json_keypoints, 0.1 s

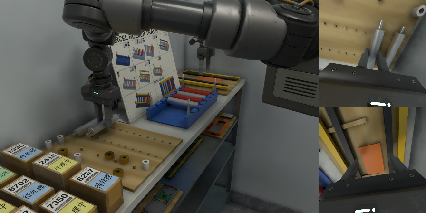R 662 -292 880, -1 0 -100, 29 -96 0, 84. L 529 401 866, 0 0 -100, 96 29 0, 24. Camera -162 825 1247, 66 -64 -38, -70 -72 0
{"right": {"points": [663.2, -291.8, 1000.1, 647.3, -242.0, 880.1, 677.5, -341.7, 880.0]}, "left": {"points": [528.8, 401.0, 986.2, 550.0, 407.1, 866.2, 507.8, 394.4, 866.1]}}

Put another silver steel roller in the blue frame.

{"right": {"points": [662.7, -291.8, 1000.5, 646.9, -242.0, 880.6, 677.1, -341.7, 880.5]}, "left": {"points": [496.9, 371.0, 995.9, 513.7, 374.1, 876.0, 480.3, 367.2, 875.9]}}
